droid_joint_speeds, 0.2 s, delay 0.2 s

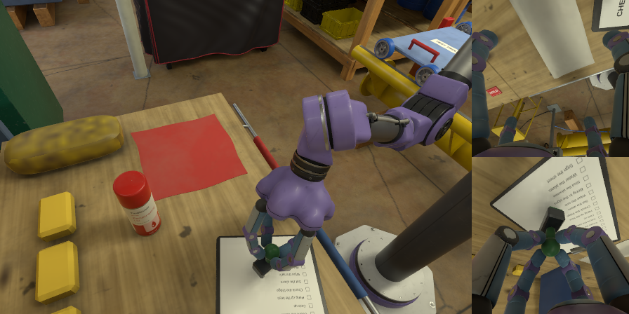R joints 41 -12 76 40 -116 -31, 767 -98 109, 36 22 -91, 18 94 30, 28, tips 0 -24 179, 25 0 179, 0 24 179, -23 0 179. L joints 62 -1 52 106 154 -144, 756 277 177, -2 13 -99, 24 -96 -13, 195, tips 0 110 179, 110 0 179, 0 -110 179, -110 0 179. Camera 940 45 616, -33 -57 -75, -89 46 4

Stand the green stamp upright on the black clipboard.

[-0.04, 0.00, -0.09, -0.09, 0.17, -0.10, 0.93, 0.000, 0.000, 0.000, 0.000, 0.000, 0.000, 0.000, 0.000, 0.000, 0.000, 0.000, 0.000, 0.00, 0.00, 0.00, 0.00, 0.00, 0.00, 0.00, 0.000, 0.000, 0.000, 0.000, 0.000, 0.000, 0.000, 0.000, 0.000, 0.000, 0.000, 0.000]
